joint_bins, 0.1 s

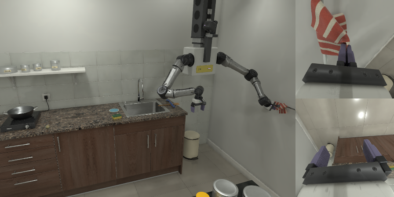R joints 11 44 -29 122 45 -104 43, 370 -280 261, 0 0 -100, 0 -100 0, 94. L joints 47 52 -86 71 18 -84 40, 486 584 181, 9 85 -52, -6 -51 -86, 2. Torso joints 698. Base. Camera 1653 -1352 892, -86 40 -31, 42 91 0

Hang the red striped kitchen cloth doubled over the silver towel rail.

128 128 128 128 128 128 128 255 126 124 127 119 125 132 130 15 128 128 128 128
